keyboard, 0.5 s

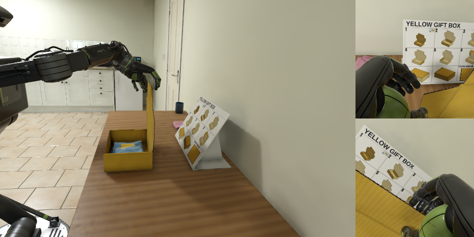R -119 167 1003, 27 96 6, 94 -27 20, 34, tips 15 23 124, 21 72 125, 4 71 125, -13 70 122, -27 74 109. L -198 212 1233, 26 74 -62, -92 0 -38, 32, tips 15 -23 124, 21 -70 125, 4 -70 125, -13 -70 122, -27 -73 109. Base. Camera 511, 2 29 96, 100 -5 0

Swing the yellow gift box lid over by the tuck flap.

R> x13 thumb 0 5 0 index 0 -6 0 middle 0 -6 0 ring 0 -9 0 little 0 -7 0
